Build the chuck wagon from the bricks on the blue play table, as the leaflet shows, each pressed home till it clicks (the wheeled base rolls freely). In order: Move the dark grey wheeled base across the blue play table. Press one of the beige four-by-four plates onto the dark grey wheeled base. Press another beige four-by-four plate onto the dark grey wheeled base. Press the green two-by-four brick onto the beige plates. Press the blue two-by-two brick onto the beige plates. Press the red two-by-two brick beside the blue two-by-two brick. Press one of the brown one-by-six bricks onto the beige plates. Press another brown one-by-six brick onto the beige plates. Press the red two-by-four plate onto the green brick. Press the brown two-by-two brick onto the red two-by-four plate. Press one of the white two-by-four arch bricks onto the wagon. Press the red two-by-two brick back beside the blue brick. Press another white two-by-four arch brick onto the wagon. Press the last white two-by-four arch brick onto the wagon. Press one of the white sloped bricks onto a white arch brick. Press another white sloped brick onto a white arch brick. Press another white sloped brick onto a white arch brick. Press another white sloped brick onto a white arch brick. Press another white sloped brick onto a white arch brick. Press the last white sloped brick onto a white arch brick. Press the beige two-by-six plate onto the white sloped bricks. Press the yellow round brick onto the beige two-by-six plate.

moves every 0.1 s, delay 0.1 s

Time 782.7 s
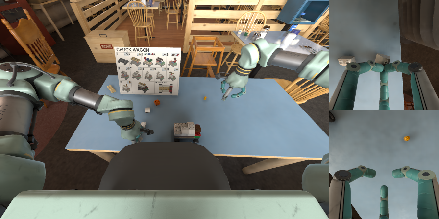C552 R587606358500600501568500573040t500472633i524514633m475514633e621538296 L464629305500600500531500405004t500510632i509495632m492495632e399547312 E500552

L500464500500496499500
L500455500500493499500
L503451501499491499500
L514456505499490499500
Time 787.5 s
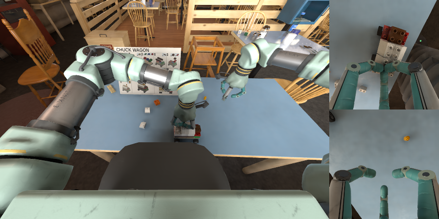C552 R586606358500600501568500573040t500472633i524514633m475514633e620538296 L522613316505600498571495430004t500510632i509495632m492495632e451542325 E500552

hold
L499499499
hold
hold
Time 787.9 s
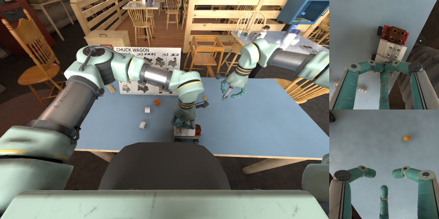C552 R586606358500600501568500573040t500472633i524514633m475514633e620538296 L523613316505600498571495430004t500510632i509495632m492495632e451542325 E500552

hold
hold
hold
hold
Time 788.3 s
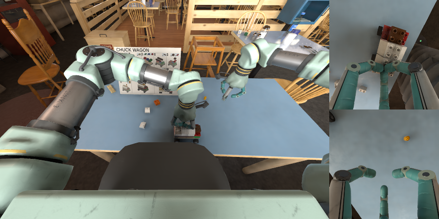C552 R586606358500600501568500573040t500472633i524514633m475514633e620538296 L522613316505600498571495430004t500510632i509495632m492495632e451542325 E500552

L499502499
L500505499
L500507499
L500508499
L499507499
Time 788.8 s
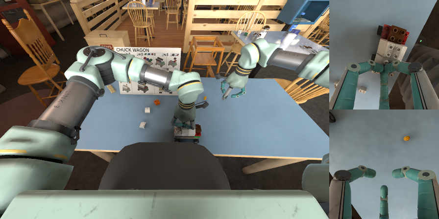C552 R586606358500600501568500573040t500472633i524514633m475514633e620538296 L523614316505600498571495430004t500510632i509495632m492495632e451542325 E500552

L499508499
L498509499i489508492
hold
Lt500491495i488507491
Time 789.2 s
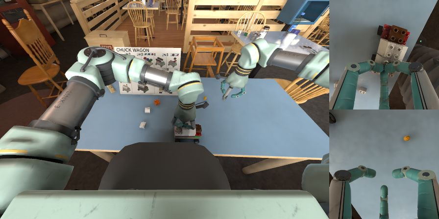C552 R586606358500600501568500573040t500472633i524514633m475514633e620538296 L523614316505600498571495430004t500510631i509495632m492495632e451543325 E500552

L498509499
hold
L498510499
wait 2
L498507499
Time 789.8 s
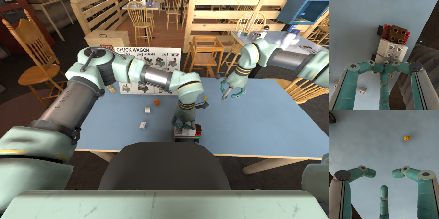C552 R586606358500600501568500573040t500472633i524514633m475514633e620538297 L523614317506600498571495430004t500510631i509495631m491495632e451543325 E500552

L498504499
L498502499
L498501499
L498500499
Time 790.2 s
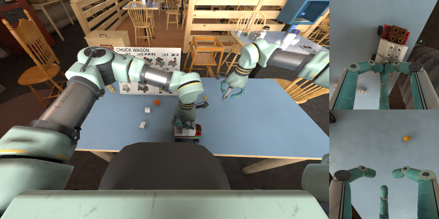C552 R586606358500600501568500573040t500472633i524514633m475514633e620538296 L523614316505600498571495430004t500510631i509495631m491495632e451542325 E500552

hold
L499500499
L499499499
hold
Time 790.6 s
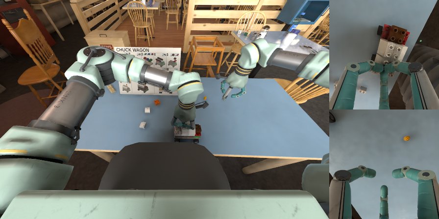C552 R586606358500600501568500573040t500472633i524514633m475514633e620538296 L523614316505600498571495430004t500509632i509495632m492495632e451542325 E500552

hold
L499499499t500496497i493504495m506504495
L499498499t500500499i499500500m501500500
L499497499t500502500i501499500m499499500
L499496499i502499500m498499500
L499495499
L499494499t500501500i501500500
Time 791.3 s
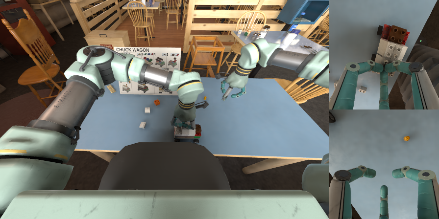C552 R586606358500600501568500573040t500472633i524514633m475514633e620538296 L522613316505600498571495430006t500511632i510494632m491495632e451542324 E500552

L499494499
L499494499
hold
Lt500501500
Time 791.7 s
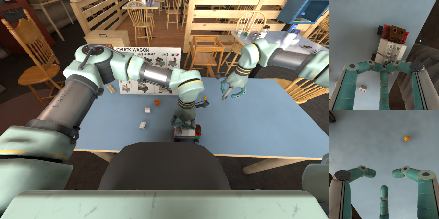C552 R586606358500600501568500573040t500472633i524514633m475514633e620538296 L522612316505600498571495430008t500512632i511494632m490494632e451541324 E500552

hold
Lt500501501
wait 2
L501499499t500495500i496502500m504502500
L504499499
L506498500t500495500m504502500
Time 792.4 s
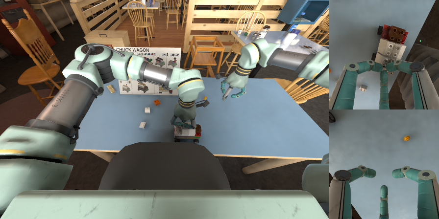C552 R586606358500600501568500573040t500472633i524514633m475514633e620538296 L522612316505600498571495430007t500512633i510494632m490494633e451540324 E500552

L507498500t500495500i496502500m504503500
L507498499i496502500
L507499499t500497498i496502498m504503497
L506499499t500493494i491505493m509506492
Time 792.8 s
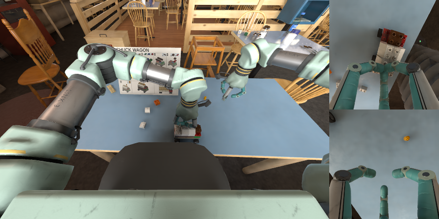C552 R586606358500600501568500573040t500472633i524514633m475514633e620538296 L525611316505600498571495430000t500507634i507496634m493496634e453540324 E500552

L503499499t500489492i487508489m514508488
Lt500489492i487508489m514509488
Lt500489492
hold
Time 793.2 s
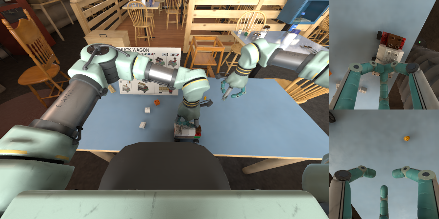C552 R586606358500600501568500573040t500472633i524514633m475514633e620538296 L526611316505600498571495430000t500506633i506497633m495496633e454540324 E500552

hold
L499500499
L499503499
L499506499
L500508499
L500508499
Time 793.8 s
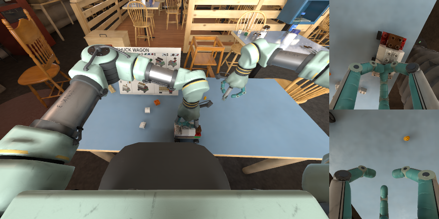C552 R586606358500600501568500573040t500472633i524514633m475514633e620538296 L526613316505600498571495430000t500506633i506497632m495496633e455541324 E500552

L499509499
L499509499
L499510499
L499510499
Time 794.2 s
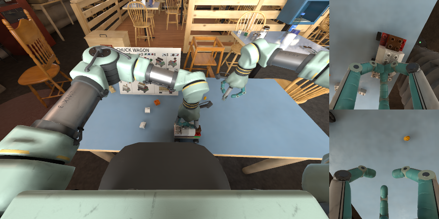C552 R586606358500600501568500573040t500472633i524514633m475514633e620538296 L527613316505600498571495430000t500506632i506497632m495496632e455542325 E500552

L498511499
L498511499
hold
L498511499
L498512499
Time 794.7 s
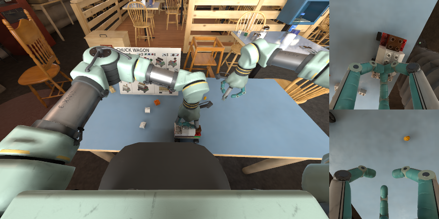C552 R586606358500600501568500573040t500472633i524514633m475514633e620538297 L527614317505600498571495430000t500506631i506497631m495496631e455542325 E500552

hold
hold
Lm513508491
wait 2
L498509499
L497505499
